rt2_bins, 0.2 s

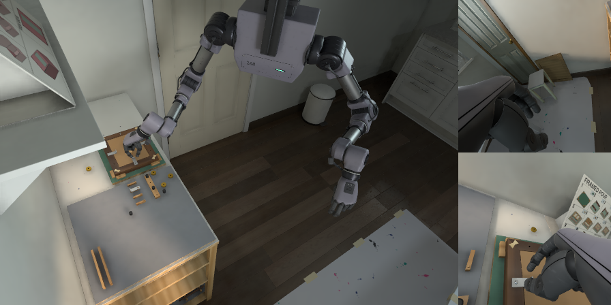R 367 -507 99, 5 1 -100, 32 -95 0, 2, tips 15 34 125, 22 59 126, 5 44 74, -11 40 66, -27 38 60. L 402 402 202, 1 0 -100, -100 1 -1, 34, tips 15 -23 124, 23 -71 125, 5 -71 125, -11 -40 66, -27 -38 60. Base. Camera 1125 125 1142, -66 -15 -73, -30 95 8

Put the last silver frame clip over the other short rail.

0 159 142 128 123 130 131 250 128 128 128 128 128 128 128 128 128 128 128 128 128 128 128 128 128 128 128 128 128 165 128 128 128 128 128 128 128 128 128 128 128 128 128 128 128 128 128 128
